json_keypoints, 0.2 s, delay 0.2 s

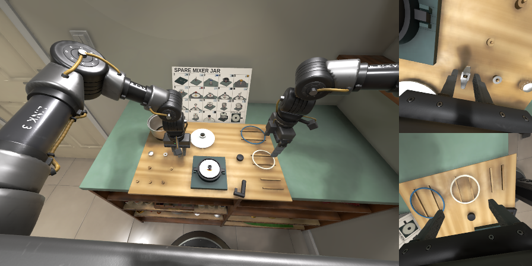R 496 -266 144, 0 0 -100, -100 -1 0, 96. L 502 118 33, 0 0 -100, -1 100 0, 34. Base. Camera 128 4 621, 65 3 -76, 5 -100 0
{"right": {"points": [496.3, -266.6, 264.5, 553.9, -266.0, 144.2, 437.7, -266.7, 144.7]}, "left": {"points": [503.0, 118.5, 152.6, 502.2, 145.2, 32.6, 502.7, 91.6, 32.6]}, "base": [0.0, 0.0, 0.000]}

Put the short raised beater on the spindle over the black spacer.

{"right": {"points": [496.2, -266.8, 264.4, 553.9, -266.2, 144.1, 437.6, -266.9, 144.6]}, "left": {"points": [502.9, 118.3, 152.6, 502.5, 128.1, 32.5, 502.6, 108.1, 32.6]}}
